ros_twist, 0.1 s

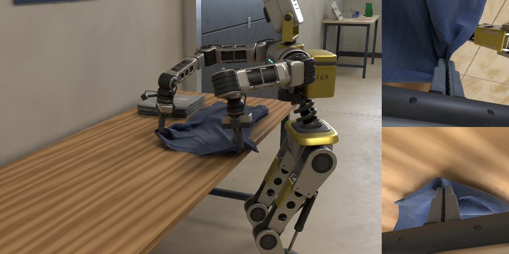R 549 -75 864, 16 -8 -98, 19 -98 11, 2. L 239 80 840, -12 7 -99, -93 35 14, 3. Base. Camera 499 1877 1457, -4 -96 -29, -100 4 -1

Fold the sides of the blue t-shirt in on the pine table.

right_twist: {linear: {x: -0.047, y: 0.026, z: -0.012}, angular: {x: 0.01, y: -0.05, z: -0.20}}
right_gripper: {position: 0.000}
left_twist: {linear: {x: 0.000, y: 0.000, z: 0.000}, angular: {x: 0.00, y: 0.00, z: 0.00}}
left_gripper: {position: 0.005}
cmd_vel: {linear: {x: 0.000, y: 0.000}, angular: {z: 0.00}}
